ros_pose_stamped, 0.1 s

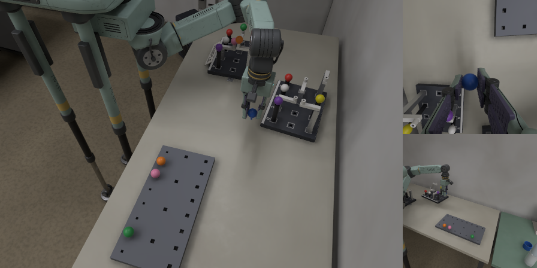R 628 -154 184, 0 -1 -100, -100 7 0, 27. Base. Camera 667 -814 876, -19 60 -78, 96 28 -1
pose: {position: {x: 0.6281, y: -0.1542, z: 0.1844}, orientation: {x: 0.684, y: -0.730, z: 0.003, w: 0.003}}
gripper: {position: 0.0270}
base: {forward: 0.0000, left: 0.0000, turn_left: 0.000}

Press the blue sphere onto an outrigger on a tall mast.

pose: {position: {x: 0.6618, y: -0.1130, z: 0.1954}, orientation: {x: 0.681, y: -0.732, z: -0.001, w: 0.001}}
gripper: {position: 0.0004}
base: {forward: 0.0000, left: -0.0001, turn_left: 0.000}
